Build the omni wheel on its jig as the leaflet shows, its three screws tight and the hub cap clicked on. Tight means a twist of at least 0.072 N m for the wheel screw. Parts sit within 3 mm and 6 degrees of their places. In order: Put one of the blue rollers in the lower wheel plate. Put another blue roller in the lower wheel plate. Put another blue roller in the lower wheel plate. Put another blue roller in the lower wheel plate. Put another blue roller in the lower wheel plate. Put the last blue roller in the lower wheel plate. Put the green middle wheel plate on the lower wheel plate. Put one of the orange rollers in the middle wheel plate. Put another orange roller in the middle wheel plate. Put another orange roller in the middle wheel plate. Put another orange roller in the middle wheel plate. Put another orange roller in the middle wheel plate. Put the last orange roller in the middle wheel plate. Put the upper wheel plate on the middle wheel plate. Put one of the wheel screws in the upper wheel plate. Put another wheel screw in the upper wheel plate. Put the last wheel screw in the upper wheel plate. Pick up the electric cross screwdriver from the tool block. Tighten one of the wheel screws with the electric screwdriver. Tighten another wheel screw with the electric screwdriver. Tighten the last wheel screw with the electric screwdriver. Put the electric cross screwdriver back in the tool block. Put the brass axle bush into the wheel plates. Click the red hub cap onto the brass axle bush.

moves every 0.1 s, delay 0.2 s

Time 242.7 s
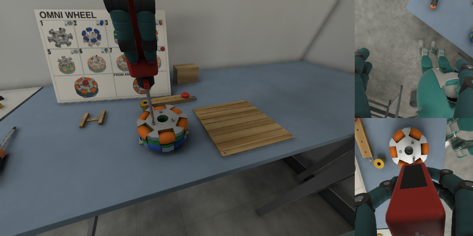C540 R487506298499600501521501402035t500475644i512526647m488528647e552447336 L412448231500600500570500571126t500575645i512426647m488426647e404418162 E454541

R513492548e532496498
R514497553e531498497
R514499554e527499496
R514499554
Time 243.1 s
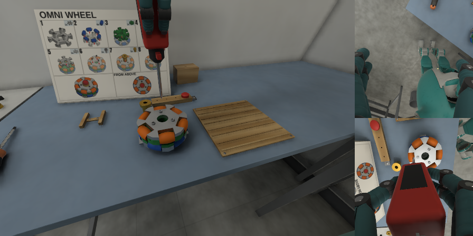C540 R491500315499600501521501402035t500475644i512526647m488528647e562444335 L412448231500600500570500571126t500575645i512426647m488426647e404417162 E454541

R514500554
R514499554
R513499554
R513499554
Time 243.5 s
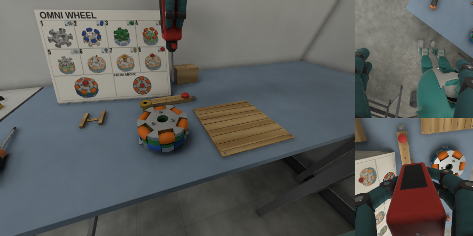C540 R497500339499600500521500402035t500475644i512526647m488528647e572445334 L412448231500600500570500571126t500575645i512426647m488426647e404418162 E454541

R514499553
R514499553
R513500553
R512500553
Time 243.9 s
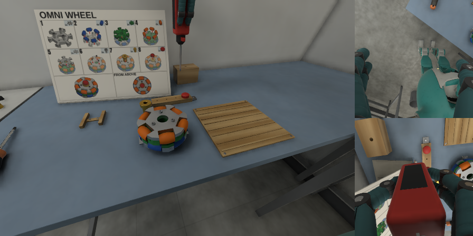C540 R504500363499600500521500402035t500475644i512526647m488528647e573447334 L412448231500600500570500571126t500575645i512426647m488426647e404418162 E454541

R511500552
R510502547
R507506533
R504508519
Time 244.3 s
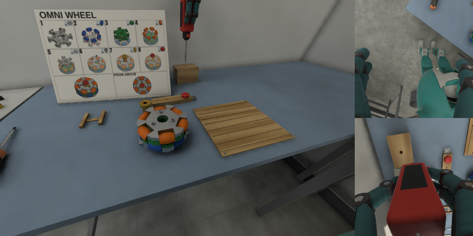C540 R510500386499600500521500402035t500475644i512526647m488528647e566449335 L412448231500600500570500571126t500575645i512426647m488426647e404418161 E454541

R501505509
hold
hold
hold
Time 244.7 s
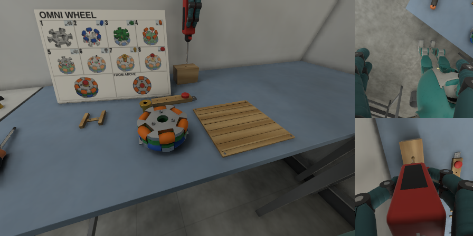C540 R511503394499600500521501402035t500475644i512526647m488528647e560452336 L412448231500600500570500571126t500575645i512426647m488426647e404418162 E454541

R499504500
R497508501
R498510500
R499510499
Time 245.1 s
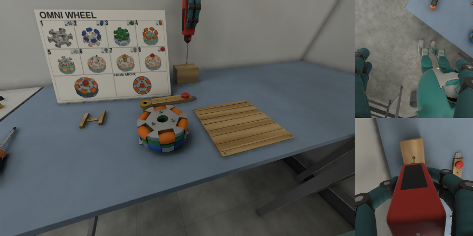C540 R511504394499600501521501402035t500475644i512526647m488528647e560452336 L412448231500600500570500571126t500575645i512426647m488426647e404418162 E454541

R500512499
R500515500
R500520500
R500531500
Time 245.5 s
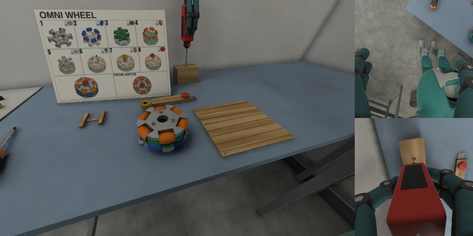C540 R510509394498600501521501402035t500475644i512526647m488528647e560454337 L412448231500600500570500571126t500575645i512426647m488426647e404418162 E454541

R501539501
R500523503
R501506500
hold
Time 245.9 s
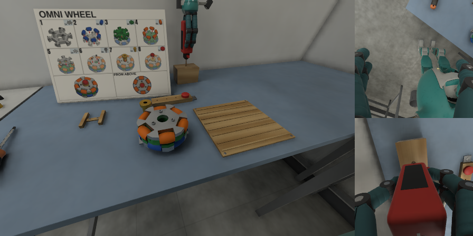C540 R510520394499600500521500402035t500475644i512527647m488528647e560459337 L412449231500600500570500571126t500575645i512426647m488426647e404418161 E454541

R500500499
hold
hold
hold
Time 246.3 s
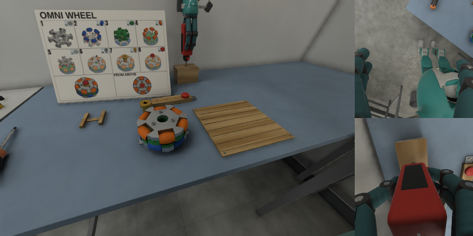C540 R511521394499600501521501402035t500475644i512527647m488528647e560460337 L412448231500600500570500571126t500575645i512426647m488426647e404418162 E454541

R500500499t500517494i500485496m500485496
Rt500499500i500499500m500499500
Rt500499500i500501500m500501500
Rt500498500i500503500m500503500
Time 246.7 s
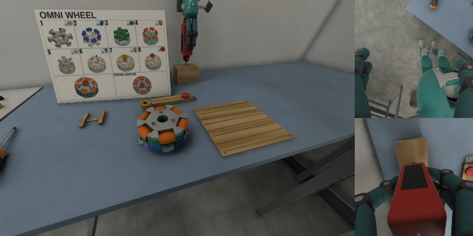C540 R510522394499600501521501402036t500474644i512527647m488528647e560460337 L412448231500600500570500571126t500575645i512426647m488426647e404418162 E454541

Rt500498500i500504500m500504500
Rt500493500i500508500m500508500
Rt500486500i500512500m500510500
Rt500489501
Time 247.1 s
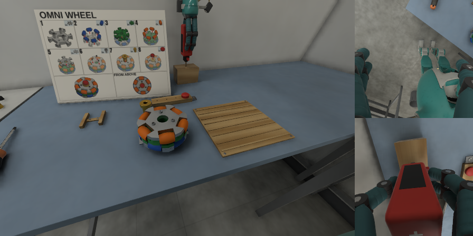C540 R510522394499600501521501402044t500470645i512530647m488532647e560460337 L412448231500600500570500571126t500575645i512426647m488426647e404418162 E454541

hold
hold
R500493500
R500480500
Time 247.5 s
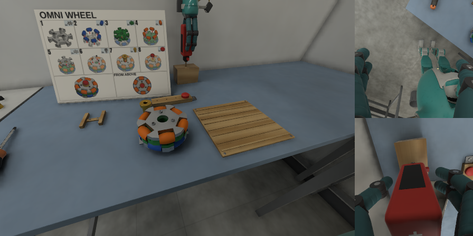C540 R510522394499600501521501402065t500458646i512541647m488540647e560460337 L412449231500600500570500571126t500575645i512426647m488426647e404418162 E454541

R500464500
R500451500
R496452492500495500500
R488464478500487500500e504479498
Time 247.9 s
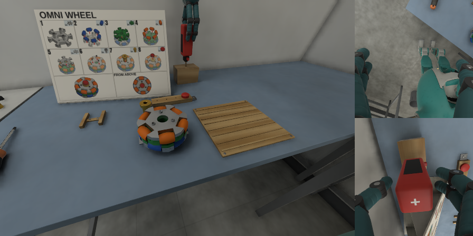C540 R511510394499600501521501402066t500458646i512541647m488540647e560456337 L412448231500600500570500571126t500575645i512426647m488426647e404418162 E454541

R480481464499479499500e509486497
R475496453499473499500
R473509449500470500500
R473516449500470500500
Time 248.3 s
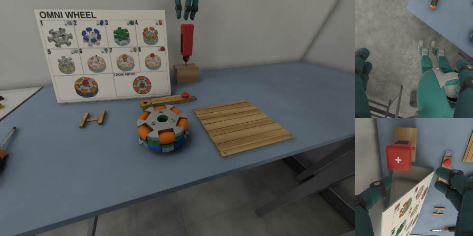C540 R504497383499600501543501410066t500458646i512541647m488540647e562448336 L412448231500600500570500571126t500575645i512426647m488426647e404418162 E454541

R474523451499471500500
R474528453499472500500
R475532455499473500500
R475533454499473500500
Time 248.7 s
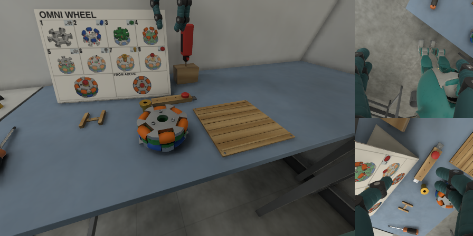C540 R492505360499600501578501438066t500458646i512541647m488540647e564449336 L412448231500600500570500571126t500575645i512426647m488426647e404418162 E454541

R476533454500473500500
R476532455500474500500
R479534459499477500500
R483538467500481500500e479517499
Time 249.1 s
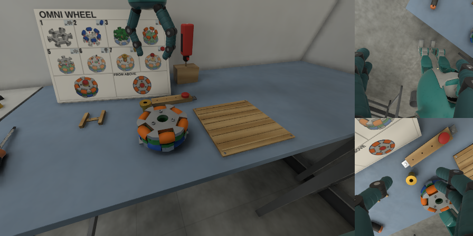C540 R481519340500600501597500475066t500458646i512541647m488540647e557456337 L412448231500600500570500571126t500575645i512426647m488426647e404418162 E454541

R489536478500487500500
R494528490500494500500 L500500500
R499520497
R500508500500500501500
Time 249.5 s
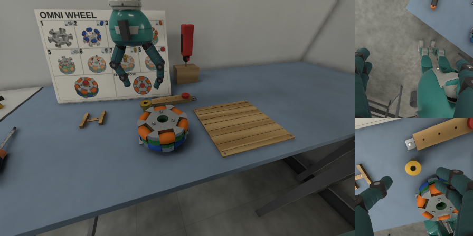C540 R475535328500600500600500500066t500458646i512541647m488540647e548463337 L412448231500600500570500571126t500575645i512426647m488426647e404418162 E454541

hold
hold
R500508500t500504500i500496500m500496500
R500515500t500505500i500495500m500495500
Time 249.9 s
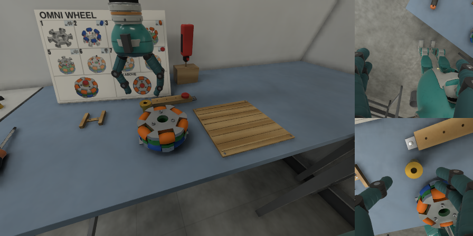C540 R475538327500600500600500500066t500458646i512541647m488540647e548466337 L412449231500600500570500571126t500575645i512426647m488426647e404418162 E454541

R500519500t500505500i500495500m500495500
R500519501t500505500i500495500m500495500
R500517500t500505500i500495500m500495500
R500513500t500509498i500493499m500493499
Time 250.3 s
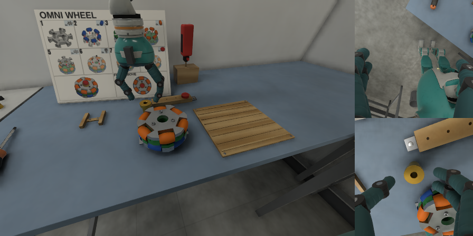C540 R475545327500600500600500500056t500463646i512537647m488536647e547469337 L412449231500600500570500571126t500575645i512426647m488426647e404418162 E454541

R500508500t500502500i500497500m500498500
hold
Ri500501500
Rt500499500
